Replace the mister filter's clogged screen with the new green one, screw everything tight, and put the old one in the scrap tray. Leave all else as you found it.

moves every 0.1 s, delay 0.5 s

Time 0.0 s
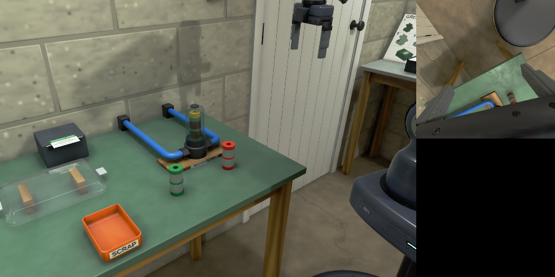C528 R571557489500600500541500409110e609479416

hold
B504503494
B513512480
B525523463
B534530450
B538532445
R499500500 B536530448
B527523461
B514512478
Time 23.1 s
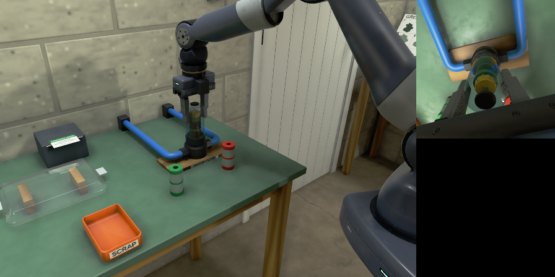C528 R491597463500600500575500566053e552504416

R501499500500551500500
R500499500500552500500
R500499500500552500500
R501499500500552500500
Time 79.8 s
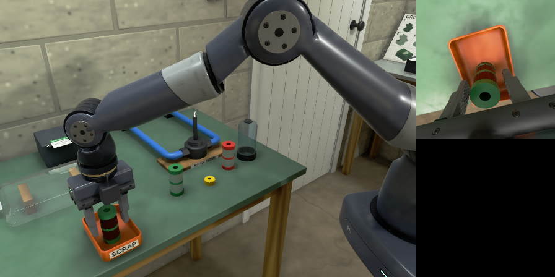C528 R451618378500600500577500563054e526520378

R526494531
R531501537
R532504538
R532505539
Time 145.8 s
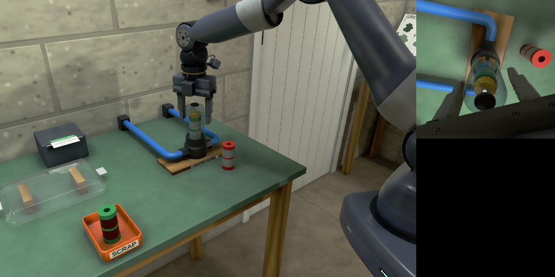C528 R491598463500600500595500468070e552504416

R501499500500500500490
R501499500500500500490
R501499500500500500490
hold
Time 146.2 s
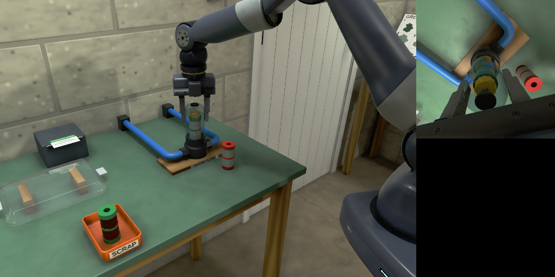C528 R491598463500600500599500512054e552504416

hold
R501499500500516500500
R501499500500532500500
R501499500500543500500
R501499500500549500500
R501500500500552500500
R501500500500553500500
R501500500500553500500
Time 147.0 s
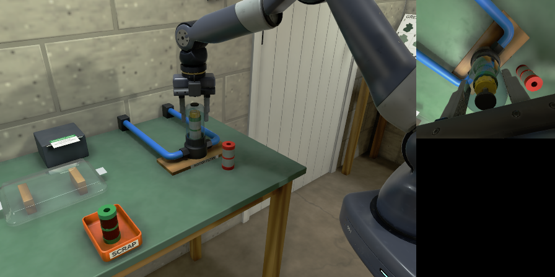C528 R491598463500600500600500503053e552504417

R502499500500554500500
R502499500500553500500
R502499500500554500500
R502499500500554500500
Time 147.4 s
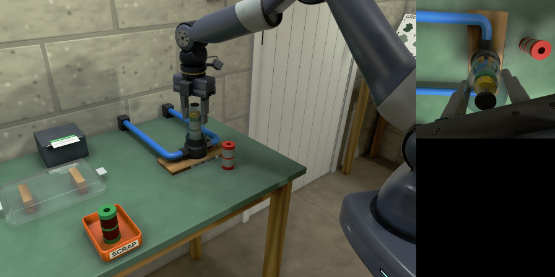C528 R490598463500600500578500438053e552504417

R502499500500552500500
R502499500500553500500
R502499499500553500500
R502499499500553500500
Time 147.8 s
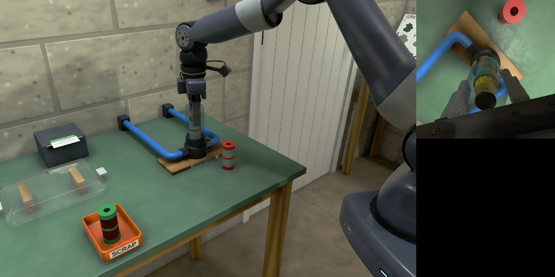C528 R490598463500600500510500401053e552504417

R502499499500553500500
R502499499500554500500
R502499499500553500500
R502499499500553500500
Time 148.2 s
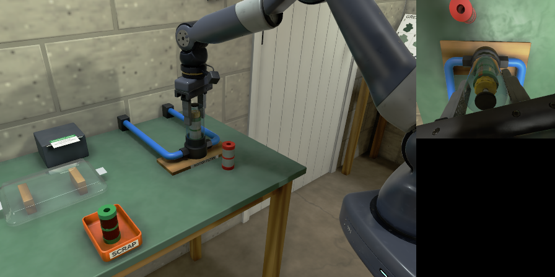C528 R490598463500600500436500424053e552504417

R502499499500554500500
R501499499500554500500
R501499499500553500500
R501499499500553500500
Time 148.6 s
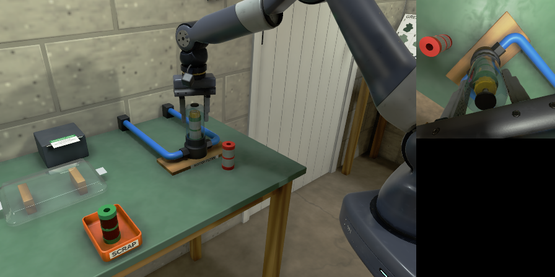C528 R490598463500600500400500493053e552504417

R501499499500553500500
R501499499500553500500
R501499499500552500500
R501499499500544500500
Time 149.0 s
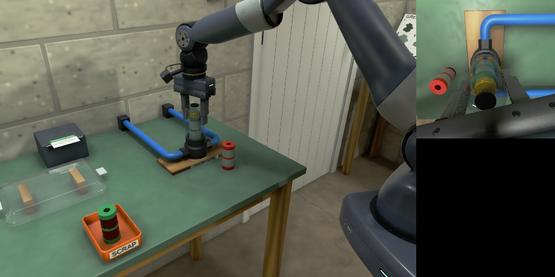C528 R491599463500600500426500567053e552504416

R501499499500532500500
R501499499500518500500
hold
hold
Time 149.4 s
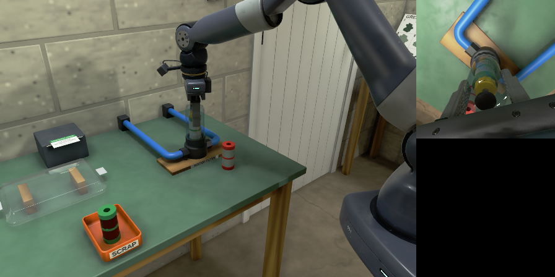C528 R491599463500600500495500600053e552504416

R501499500500497500517
R501499500500492500500
R501499499500475500500
R500499499500457500500
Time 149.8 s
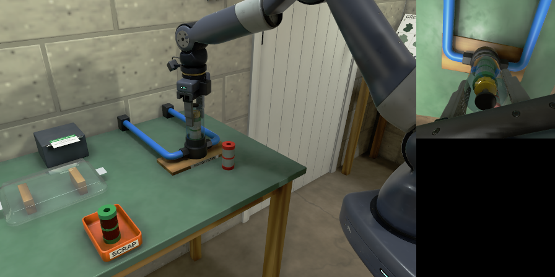C528 R491599463500600500543500590053e552504417

R500499500500449500500
R501499500500448500500
R501500500500448500500
R501500499500447500500
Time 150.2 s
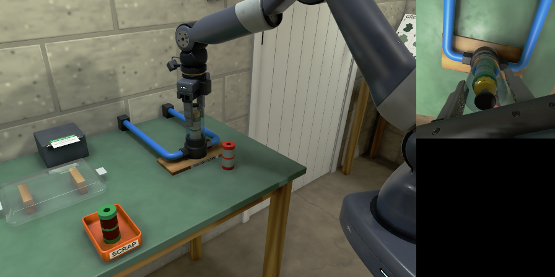C528 R491599463500600500539500592065e552504417

R501499499499448500500
R501499499499448500500
R501499500500447500500
R501500500500448500500
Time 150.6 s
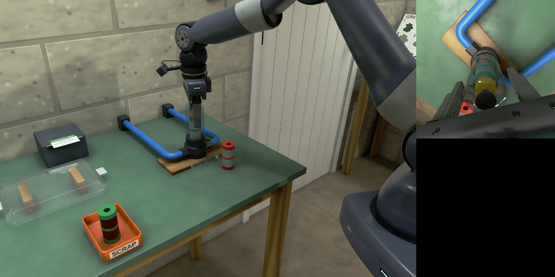C528 R491599463500600500470500596070e552504416

R500499499500447500500
R500499499500448500500
R500499500500448500500
R501499500500448500500
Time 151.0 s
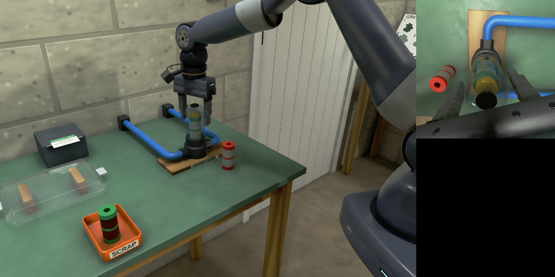C528 R491599463500600500411500546070e552504417

R501500500500448500500
R501499500500448500500
R501500500500448500500
R501499499500448500500
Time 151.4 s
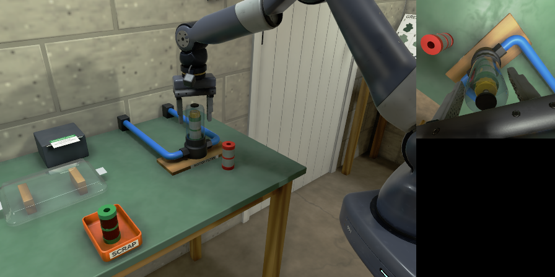C528 R491599463500600500405500469070e552504416

R501499499500447500500
R500499500500447500500
R500500500500447500500
R501500499500448500500
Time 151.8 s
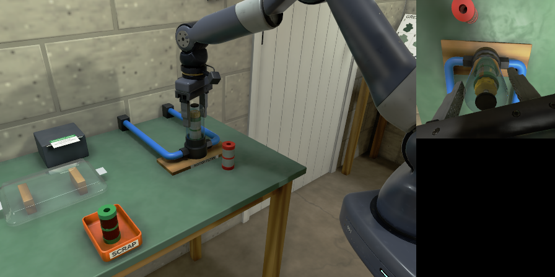C528 R491599463500600500455500411070e552504417

R501499499500448500500
R501499500500448500500
R501499500500448500500
R501499500500451500460
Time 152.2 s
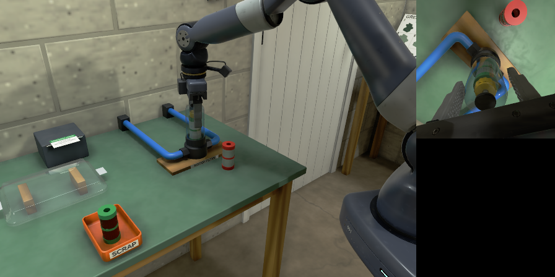C528 R491599463500600500532500405070e552504417

R500499500500466500460
R500499499500482500460
R500499499500492500460
R501499499500498500490
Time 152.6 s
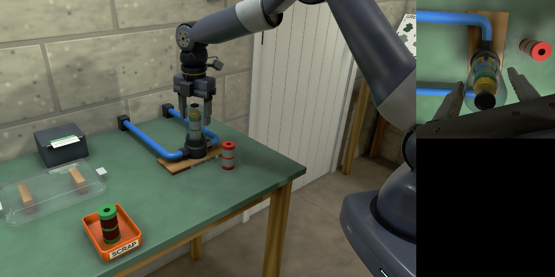C528 R491599463500600500590500455070e552504417

R501499499500500500490
R501499499500500500490
hold
hold
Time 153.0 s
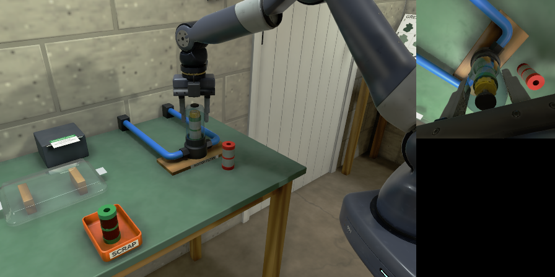C528 R490599463500600500600500507053e552504417

hold
R501499499500516500500
R501499499500533500500
R501499499500543500500
R501500499500549500500
R501500499500553500500
R501500499500554500500
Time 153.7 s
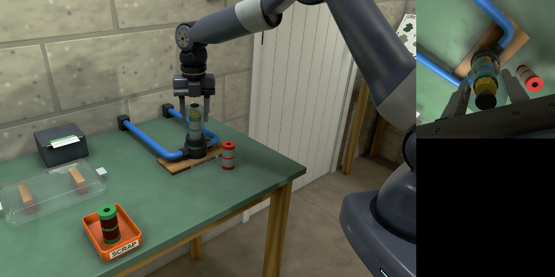C528 R491599463500600500600500506053e552504417

R501500499500554500500
R501500499500553500500
R501500499500553500500
R501499499500554500500
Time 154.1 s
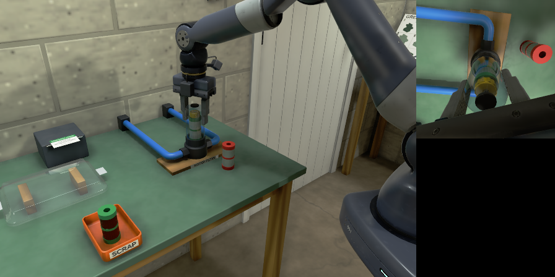C528 R491599463500600500582500442053e552504417

R501499499500553500500
R501500499500553500500
R501500499500553500500
R501500500500553500500
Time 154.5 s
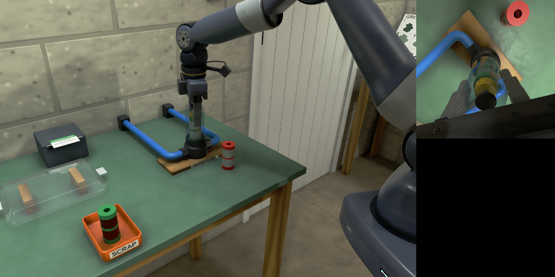C528 R491599463500600500515500401053e552504417

R501500500500554500500
R501499500500554500500
R501499500500553500500
R501499500500552500500
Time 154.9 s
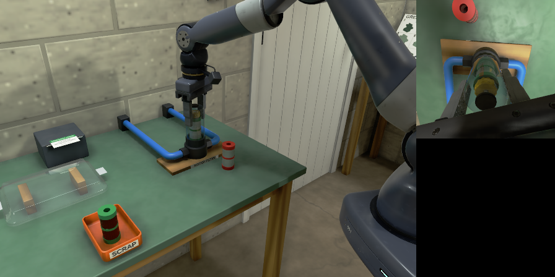C528 R491599463500600500440500420053e552504417

R501499500500553500500
R501499500500553500500
R501500500500553500500
R501500500500554500500
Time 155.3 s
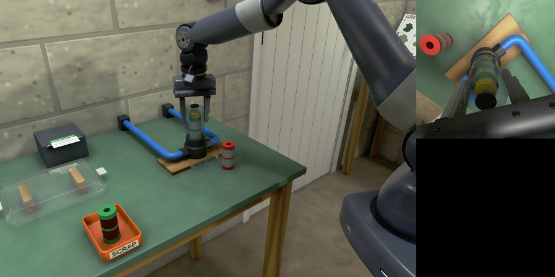C528 R490599463500600500401500488053e552504416

R502500500500554500500
R502500500500550500500
R502500500500539500500
R502499500500526500500
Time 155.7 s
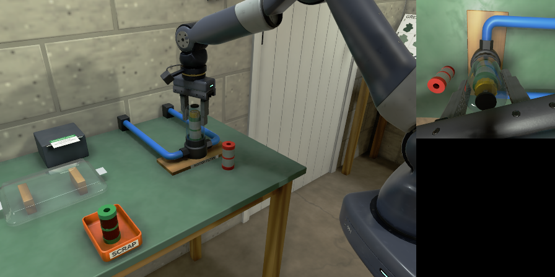C528 R490599463500600500422500562053e552504416

R501499500500514500500
R501499499
hold
hold
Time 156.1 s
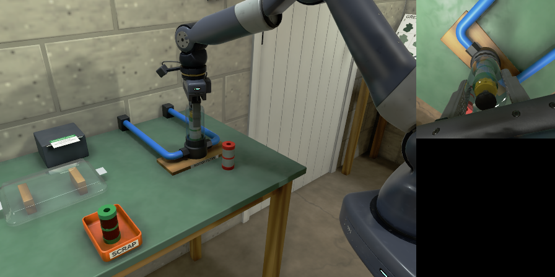C528 R490599463500600500486500599053e552504417

R501499500500506500517
hold
hold
hold
R500492499
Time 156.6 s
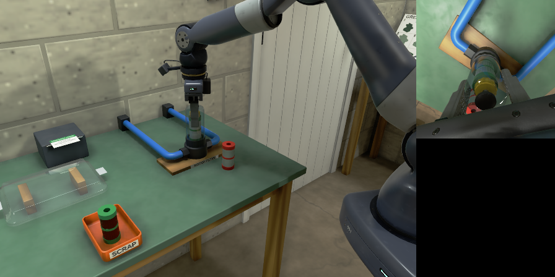C528 R490599463500600500497500600053e552505417

R500478499
R500463499
R500452499
R503451497
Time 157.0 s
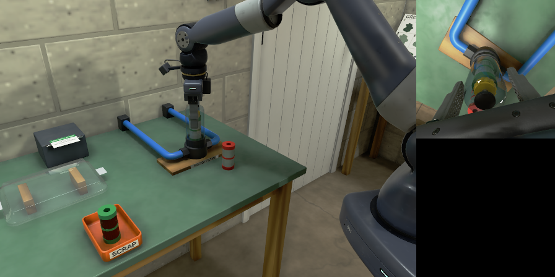C528 R491599463500600500502500600070e552505417

R508459494
R517471489
R528483482
R532491479
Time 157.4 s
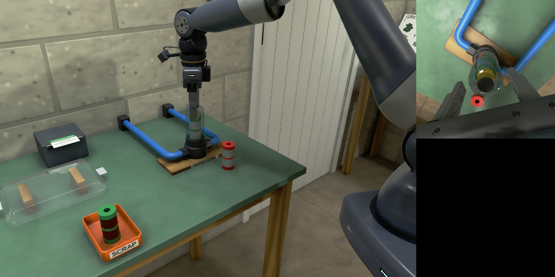C528 R490588463500600500503500600070e554502415

R526495482
R517497488
hold
R502500499
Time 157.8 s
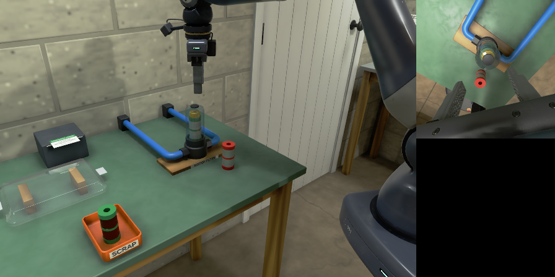C528 R495572459500600500503500600070e560496411

hold
hold
hold
hold
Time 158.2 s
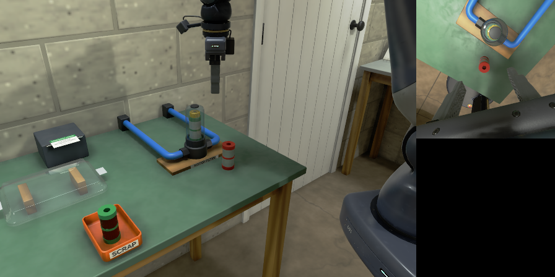C528 R505570453500600500503500600070e569488404

hold
hold
hold
hold
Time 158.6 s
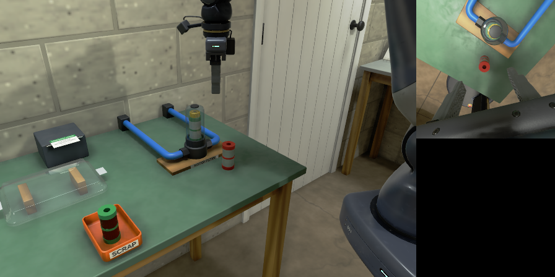C528 R505571453500600500503500600070e569488404

hold
hold
hold
hold
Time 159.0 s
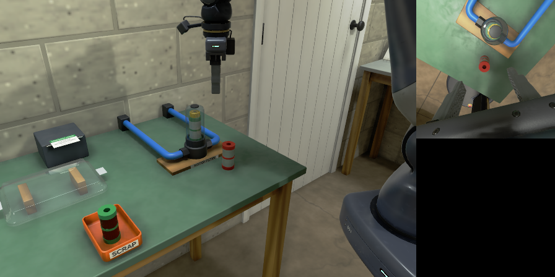C528 R505571453500600500503500600070e569488404

done
